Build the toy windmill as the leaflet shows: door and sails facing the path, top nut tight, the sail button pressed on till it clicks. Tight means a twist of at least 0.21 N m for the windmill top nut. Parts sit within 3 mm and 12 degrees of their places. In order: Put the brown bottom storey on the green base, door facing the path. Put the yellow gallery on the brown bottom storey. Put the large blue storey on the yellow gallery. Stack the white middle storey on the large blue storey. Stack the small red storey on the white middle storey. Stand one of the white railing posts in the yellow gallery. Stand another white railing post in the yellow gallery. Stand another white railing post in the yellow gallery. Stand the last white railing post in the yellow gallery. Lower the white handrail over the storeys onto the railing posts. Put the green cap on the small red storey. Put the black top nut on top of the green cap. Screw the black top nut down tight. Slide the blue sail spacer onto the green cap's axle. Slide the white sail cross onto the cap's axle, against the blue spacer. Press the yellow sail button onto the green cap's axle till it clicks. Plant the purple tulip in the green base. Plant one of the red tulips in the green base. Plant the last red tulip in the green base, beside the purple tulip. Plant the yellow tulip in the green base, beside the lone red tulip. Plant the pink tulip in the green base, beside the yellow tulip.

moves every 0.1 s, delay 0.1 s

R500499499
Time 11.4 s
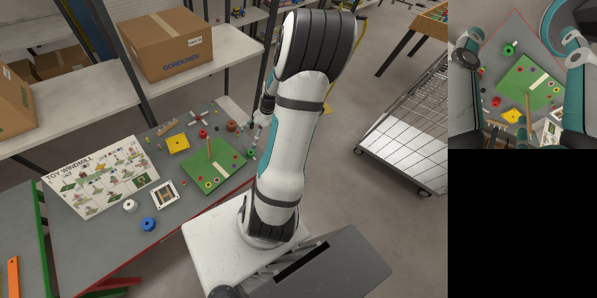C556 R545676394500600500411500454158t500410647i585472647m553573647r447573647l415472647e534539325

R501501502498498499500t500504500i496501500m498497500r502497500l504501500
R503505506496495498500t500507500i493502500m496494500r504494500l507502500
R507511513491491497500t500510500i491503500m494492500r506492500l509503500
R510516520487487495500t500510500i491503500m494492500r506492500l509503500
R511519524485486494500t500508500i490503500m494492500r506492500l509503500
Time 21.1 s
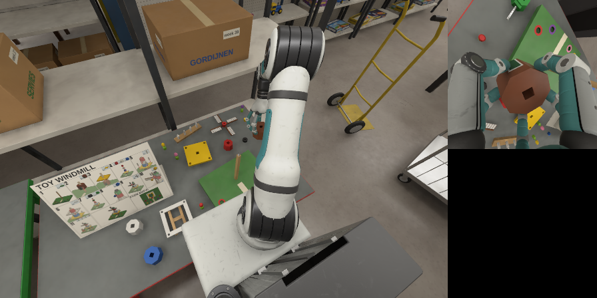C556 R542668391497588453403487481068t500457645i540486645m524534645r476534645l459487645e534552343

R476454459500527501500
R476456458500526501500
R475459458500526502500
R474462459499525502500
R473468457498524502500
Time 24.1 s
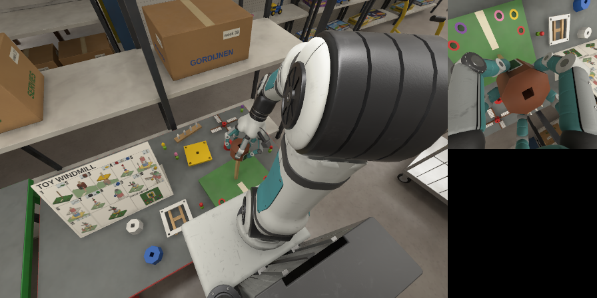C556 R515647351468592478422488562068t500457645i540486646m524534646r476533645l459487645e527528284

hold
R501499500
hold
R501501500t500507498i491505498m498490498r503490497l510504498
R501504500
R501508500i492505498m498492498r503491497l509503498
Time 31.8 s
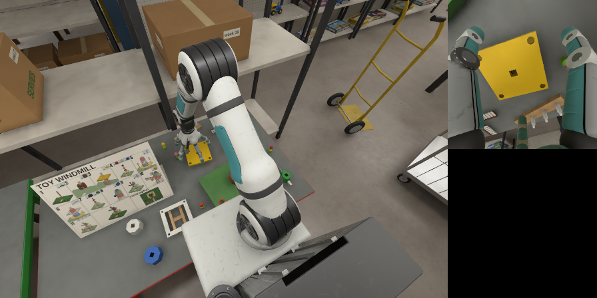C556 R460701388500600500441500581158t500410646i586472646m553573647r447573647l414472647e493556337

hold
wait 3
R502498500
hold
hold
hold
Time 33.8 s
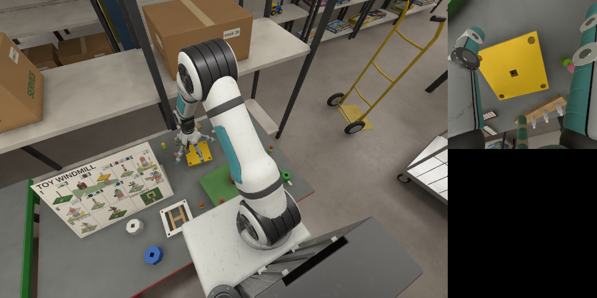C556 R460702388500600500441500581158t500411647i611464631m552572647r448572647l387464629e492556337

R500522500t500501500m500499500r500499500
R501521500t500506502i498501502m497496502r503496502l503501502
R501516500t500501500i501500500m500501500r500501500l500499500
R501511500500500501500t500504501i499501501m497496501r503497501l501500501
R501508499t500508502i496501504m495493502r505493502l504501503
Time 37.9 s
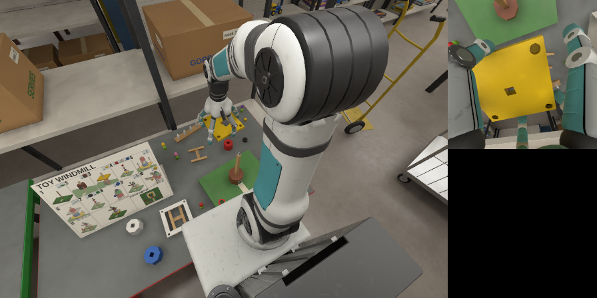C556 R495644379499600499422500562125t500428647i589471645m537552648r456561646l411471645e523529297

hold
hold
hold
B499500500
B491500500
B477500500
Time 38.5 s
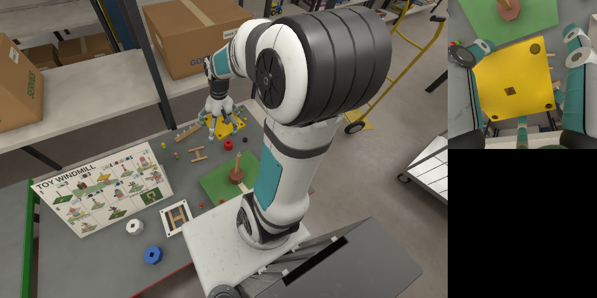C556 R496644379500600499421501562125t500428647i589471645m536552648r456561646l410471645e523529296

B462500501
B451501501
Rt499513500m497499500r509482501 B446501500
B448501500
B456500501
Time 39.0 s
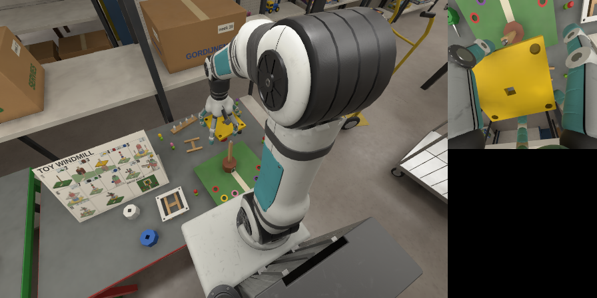C556 R496643378500600499421500562125t500427647i589471645m536552648r456561646l410471645e523529296

B468500501
B484500500
R500501503500500500500
hold
R500500501
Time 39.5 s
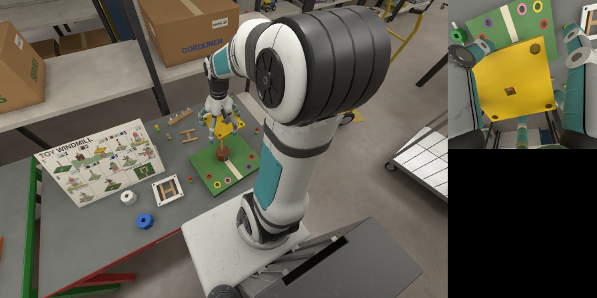C556 R496644380500600500421500562125t500427647i589471645m536552648r456561646l410471645e522529298

hold
hold
hold
hold
R501505500t499513500m498499500r510482501
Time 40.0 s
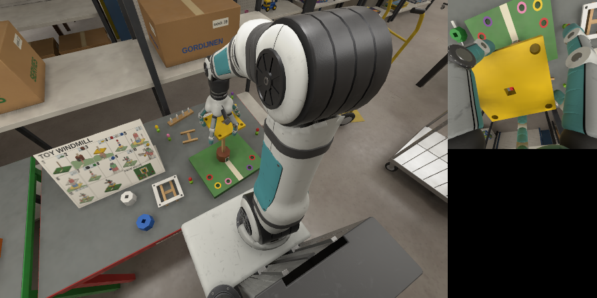C556 R496644379500600499421500562125t500427647i589471645m536552648r456561646l410471645e523529296

R501512499500499500500
R501515499
R500514499
R500514498
R501512499
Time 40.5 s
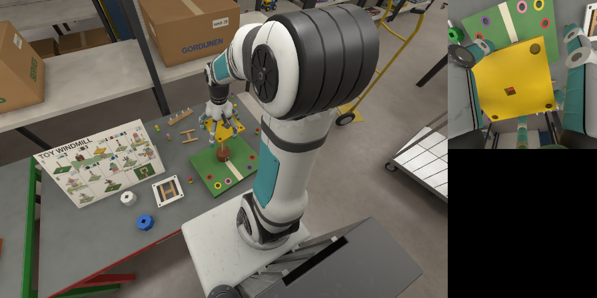C556 R496650379500600499421501561125t500427647i589471645m536552648r456561646l410471645e522530300

R501506500
hold
R501499499
hold
Rt499512501m499501500r507486501
R501501499t499510501m500502500r506487501
R501505499t499509501m500503500r505488501
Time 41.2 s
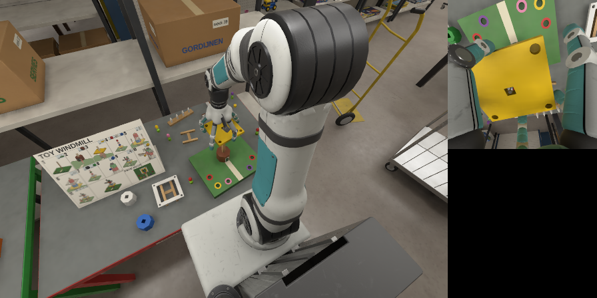C556 R496654379500600499421500561125t500427647i589471645m537552648r456561646l410471645e521530302

R501508499t499508501m501503500
R501511499t499507501r505489502
R502516500499500502500m501497500
R503519501497500505500r505490501
R504514501494500509500m500498500
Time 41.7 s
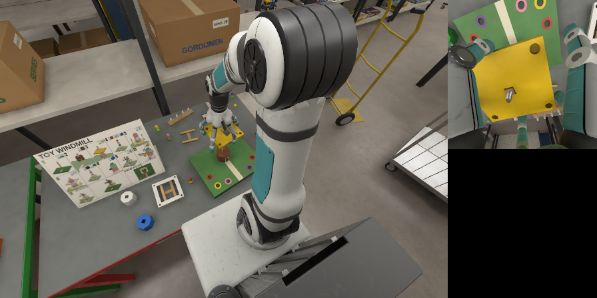C556 R496659379499600499421500561128t500427647i589471645m538555648r456561646l410471645e520531306

R505508502492500512500
R505505502491500514500t500507500
R505505502490500515500m502502499r503489501
R505505502490500515500
R505505502490500515500m500500499
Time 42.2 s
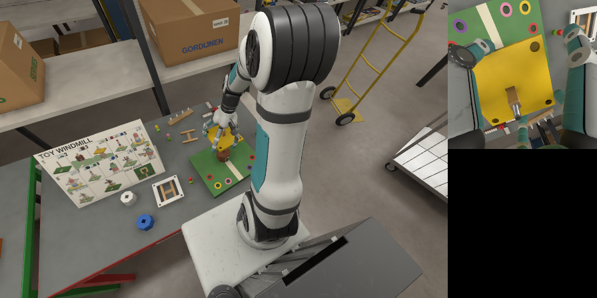C556 R497665379477596484422492562127t500427647i589471645m539553648r457562646l411471645e522535317

R504505502490500516500
R504505502490500515500
R504505502490499514500t500506501m500500501r504489502
R504506502491500513500
R503511500494500509500
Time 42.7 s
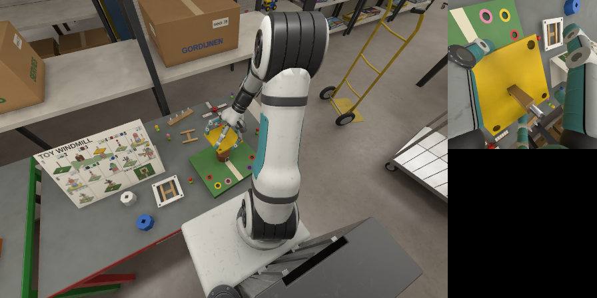C556 R497668380452581466425482564127t500427647i589471645m539553647r456561646l410471645e527542331

R503517498497500505500
R501523498
R500528498
R500531499
R500532499r505490501
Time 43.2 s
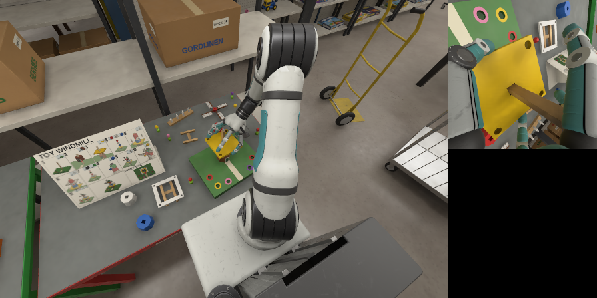C556 R498678380445574462427479565127t500427647i589471645m539553648r456561647l411471645e530551342

R500526499
R500518499
R500512499
R500510499
hold
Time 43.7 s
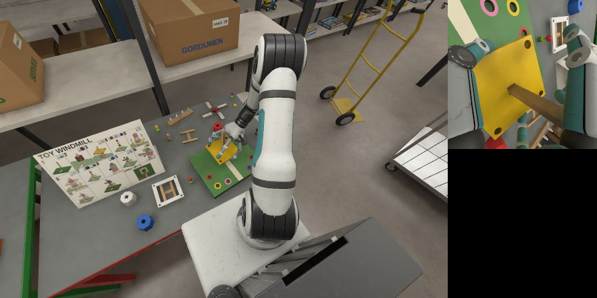C556 R498691380445574462427480565127t500426647i589471645m539553648r456561647l411471645e530558349

R500501499
hold
hold
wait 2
Rr506490501
R499499498
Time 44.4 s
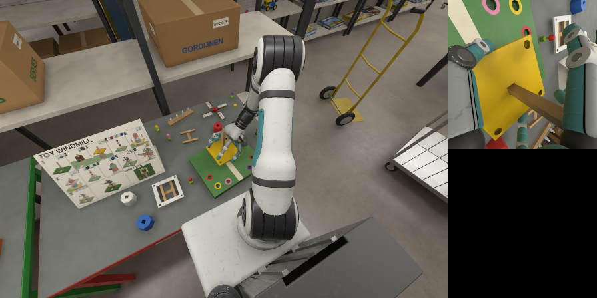C556 R498693380445574462427480565127t500426647i589471645m539553648r456561647l411471645e530559350

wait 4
R500500499t500505500r505493501
Rt500502500r502498500
Rt500499500r499500500
Rm501501500r499500500
Rr499500500
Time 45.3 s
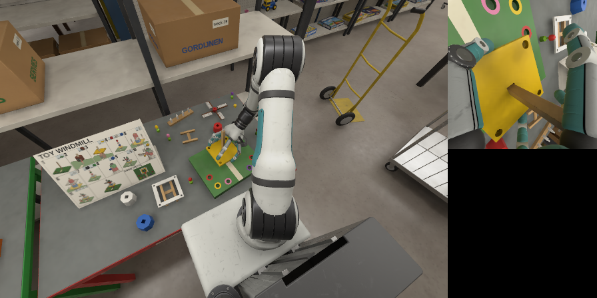C556 R497693380445574462427480565129t500425647i589471645m539553648r455561646l411471645e530560350

Rt500499500m501502500r500501500
Rt500497500m502503500r498503500
Rt500496500m502503500
Rt500498500
Rt500501500
Rt500503500m501501500
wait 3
R504494501
R509486505
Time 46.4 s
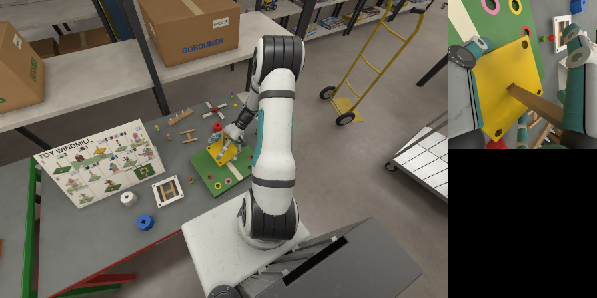C556 R498693380445574462427480565136t500424647i589471645m542557648r453565647l411471645e530560350

R516476509i503499499m501501500l497499498
R521468511500500499500t500497500i524492484m501502499r501499500l476492484
R519462512501503497500t500500499m499499499r503496500
R513460510501506494500t500504500m496495499r505493500
R498459498502508489500t500508500m494493499r506491500
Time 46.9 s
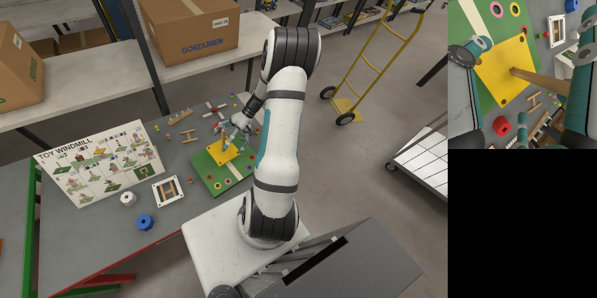C556 R506677386446577465429481568134t500423646i609464632m542557647r455562646l390464632e533553344

R481460485503510486500t500507500m494492500r507491500
R468465472505510486500t500505500m494491500r507491500
R462472464506509487500t500506500m494491500r507491500
R461482456505507489500t500508500m493491500r507491500
R461493451503506490500t500509500m497496500r507491500
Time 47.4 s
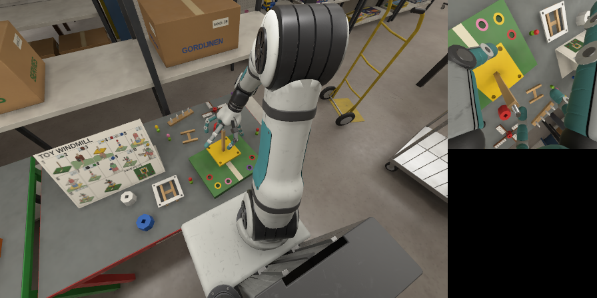C556 R493660374462590480438492578105t500434647i612463629m533545647r465548646l387463629e525534317

R460504451503501492500t500509500m497496500r503496500
R459513453504495493500t500509500r503496500
R457521456505489494500t500509500r502497500
R455525458505485495500t500505500
R454527459505482496500t500501500r500499500
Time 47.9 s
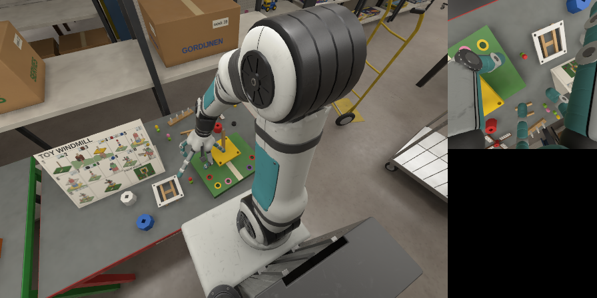C556 R470666349478596486432495573085t500448647i612463629m529540647r470541647l387463629e519530299

R455528461505480496500t500504499i499500501m498497499r502497499l502501502
R456529461505479496500t500502500i500500499m500499500r501499500l500500499
R457530461505479497500t500502500m499499500r501498500l500501500
R457530461504478498500i501500499m501501500r500501500l499500499
R457529461504478498500
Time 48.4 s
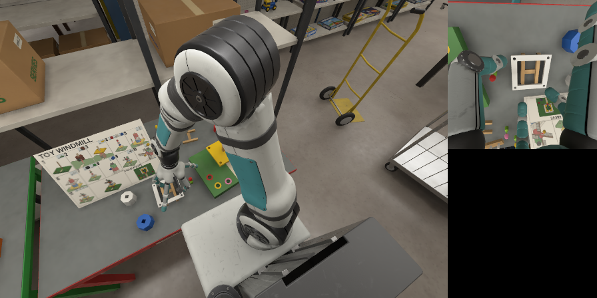C556 R446682328491599490409496542080t500451646i610464632m528538646r472539646l388464630e501534302

R457528460504479499500i502499498m501501500
R456527459503479499500i503499497
R456525458503479499500i503499497
R457520458504480499500
R465509464504482498500
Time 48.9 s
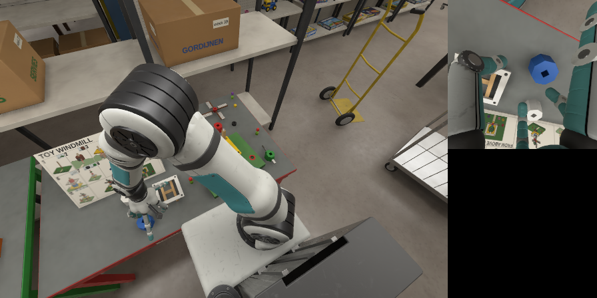C556 R422696306498600496400498504082t500451646i611464631m529539646r472540646l387464629e477545297

R475500474504486498500
R487504487502492500500
R497512495
R501510500
R501503501500500500500
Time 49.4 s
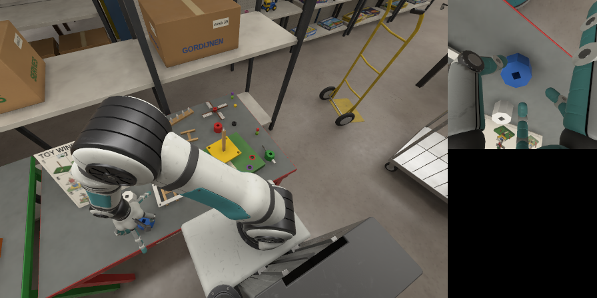C556 R413701296500600500401500486082t500451646i611464631m529539646r472540646l387464629e468551290

hold
hold
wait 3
R502499501
hold
R501499500
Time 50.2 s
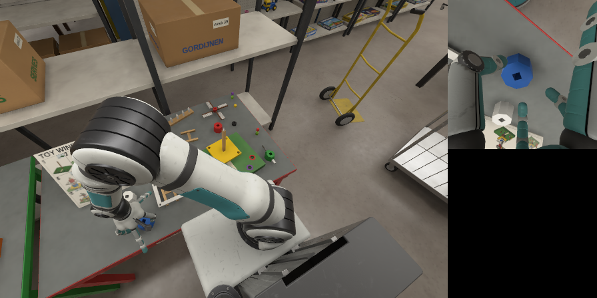C556 R413701297500600500401500486082t500451646i611464631m529539646r472540646l387464629e467552290

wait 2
R501509499
R501518499
R500521499
R501519500
R501515500
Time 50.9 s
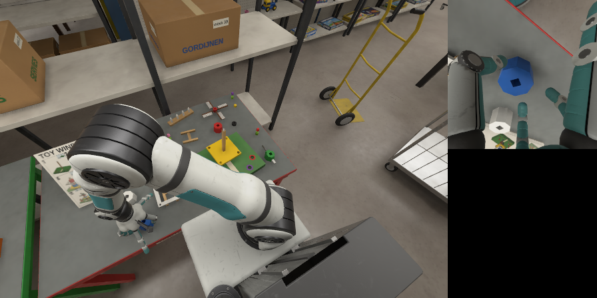C556 R413708296500600500401501486082t500451646i611464631m529539646r472540646l387464629e463556291

R501510500
R501505500
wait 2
Rt500501500i501500499m499499500r500499500
Rt500505500m497496500r502496500
Rt500508500i502500498m495493500r504493500
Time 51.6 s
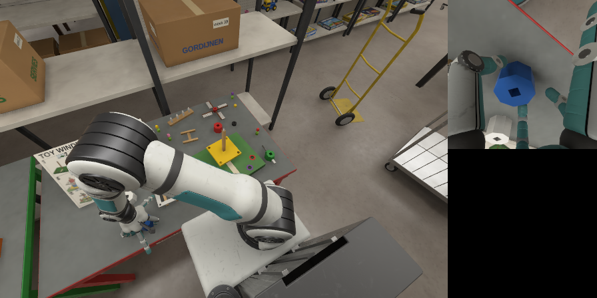C556 R413713296500600500401500486081t500451646i611464631m529539646r472540646l387464629e460560291

Rt500510500m494492500r506491500
Rt500501500m499499500r501499500
Rt500506498i501499499m497496499r503496499l502500502
Rt500502500i503499497m499499500r501499500l500499500
Rt500504501m498497501r502497501
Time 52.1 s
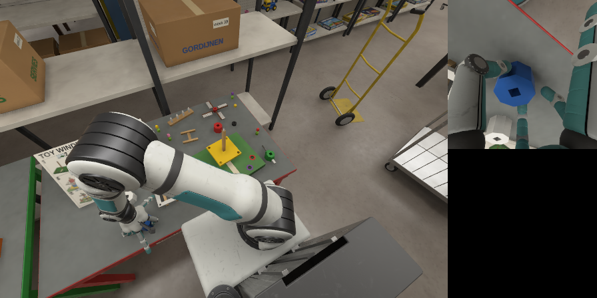C556 R413713296500600500401500486063t500461646i610464632m523532646r476532646l388464630e460560291

Rt500501500i502499498m499499500r501499500
Rt500506497i499500501m497496498r504495498l504502504
Rt500511495i496501503m494493496r506491496l506502505
Rt500511496i493502506m495493497l506502505
Rt500511497i494502505m496494499r506488497l506502505
Ri494502505r506487496l506502505
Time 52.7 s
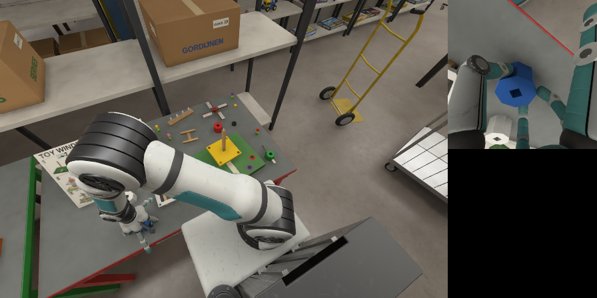C556 R413713296500600500401500486055t500464645i607465634m518525644r478533646l393465634e460560291

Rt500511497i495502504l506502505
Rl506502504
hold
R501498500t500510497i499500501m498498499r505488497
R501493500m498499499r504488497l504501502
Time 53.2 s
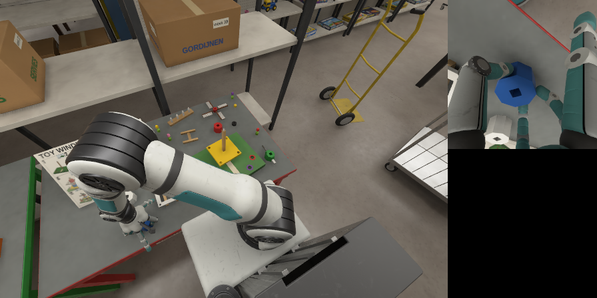C556 R413713296500600500401500486054t500464646i601467640m518524645r478532646l402468641e460560291

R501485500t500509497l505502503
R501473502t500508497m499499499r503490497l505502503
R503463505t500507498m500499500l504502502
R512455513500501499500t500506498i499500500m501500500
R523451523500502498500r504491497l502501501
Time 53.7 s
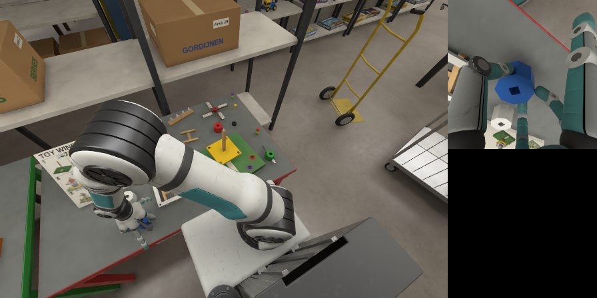C556 R413702298500600500401500486054t500465646i600467640m517524644r477532647l407470644e467553291

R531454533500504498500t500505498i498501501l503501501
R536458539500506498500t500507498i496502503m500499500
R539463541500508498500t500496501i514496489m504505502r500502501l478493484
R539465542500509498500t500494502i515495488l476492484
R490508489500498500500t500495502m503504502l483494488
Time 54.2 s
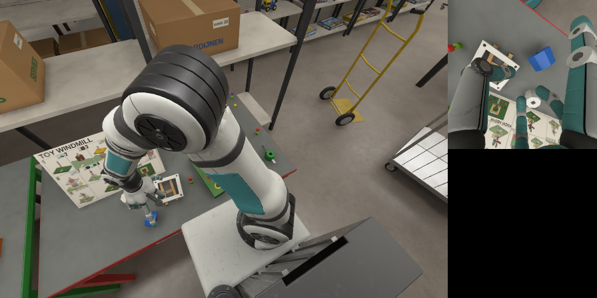C556 R429679315502600500400502495047t500469645i600468640m518525645r480525644l406470642e490537295

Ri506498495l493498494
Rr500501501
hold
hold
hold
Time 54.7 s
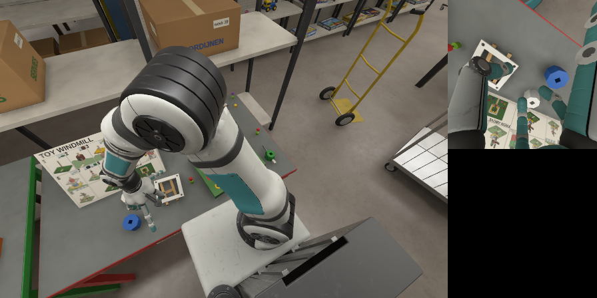C556 R427681313503600500400503494056t500464647i613463629m521529647r479529647l387464629e487539295

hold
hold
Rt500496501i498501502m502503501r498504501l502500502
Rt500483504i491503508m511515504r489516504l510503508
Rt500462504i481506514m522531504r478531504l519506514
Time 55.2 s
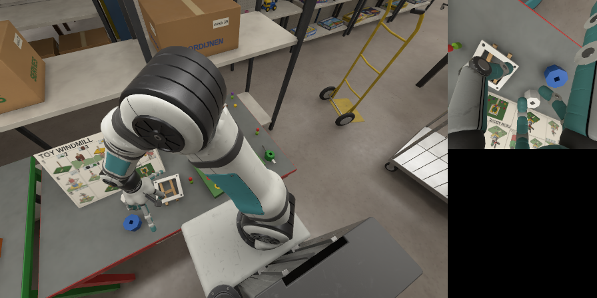C556 R427681312503600500400503494058t500463647i613463629m522530647r478530647l387464629e487539295

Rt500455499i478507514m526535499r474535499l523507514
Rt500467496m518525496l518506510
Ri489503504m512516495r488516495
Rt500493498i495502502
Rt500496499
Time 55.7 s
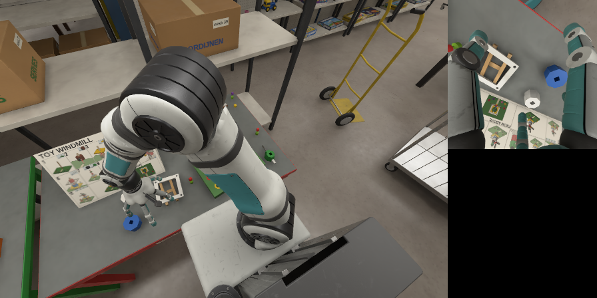C556 R427681312503600500400503494155t500413648i588471645m550568648r450569648l412472646e487539295

Rt500497499
Rt500502500i498500501m499500500r500499500l502500501
R500500499500496501500t500506500i495501500m497496500r502497500l505501500
R497502498500491500500t500509500i492502500m495494500r504494500l508502500
R494505496499484500500t500510500i491503500m494492500r506492500l509503500
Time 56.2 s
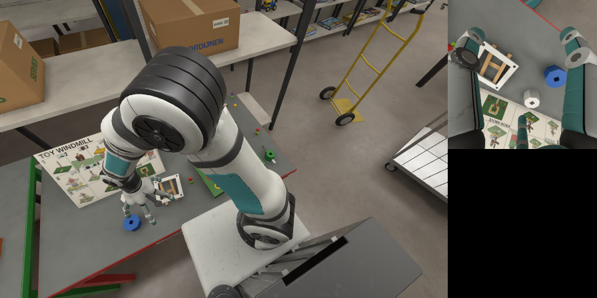C556 R426681312502600500400502491158t500412647i584473647m551571647r448571647l416473647e487539295

R490507494498478500500t500509500i491503500m494492500r506492500l509503500
R488508494498475500500t500507500i490503500m494492500r506492500l510504500
R487508494498473500500t500506500i490504500m494492500r506492500l510504500
R487509493498472500500t500505500i490504500m494491500r507491500l511504500
R487509492497472500500t500506500i490504500m494491500r507491500l511503500
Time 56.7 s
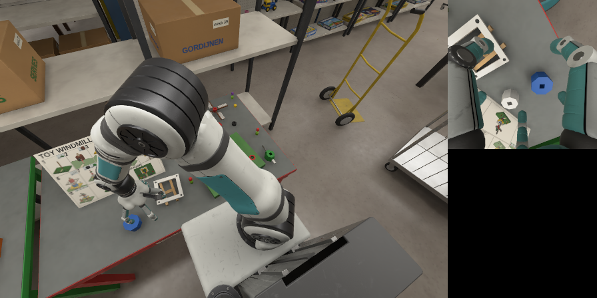C556 R421685310503600498412502452129t500426647i568478647m542558647r457559647l431478647e480543295

R488510493497472501500t500507500i489503500m494491500r506491500l511503500
R488509494498472501500t500508500i489503500m493491500r506491500l511503500
R487508494498472501500t500508500i489503500m494491500r506491500l510503500
R487508493497473501500t500508500i496501500m497496500r503496500l505502500
R488508493497473501500t500509500i496501500m498497500r503496500l504502500
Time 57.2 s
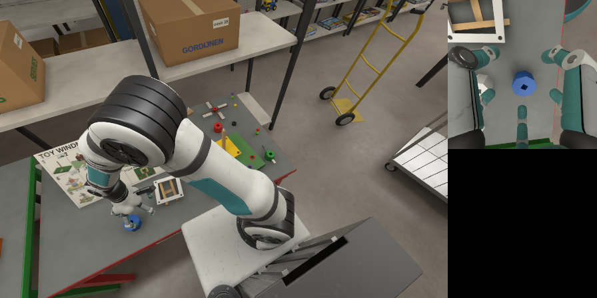C556 R413691306505600495449498414100t500437647i553483647m532545647r467545647l448483647e472548295

R488508494497472502500t500509500l502501500
R488508495497472502500t500501499i494502499m496495499r504495499l506502499
R489507495497472502500t500501500i499501500m499500500r501499500l501500500
R489505494497472502500t500502500i501500500m500501500r500501500l499499500
R489504495497473502500i501500500m501501500r499501500l498499500
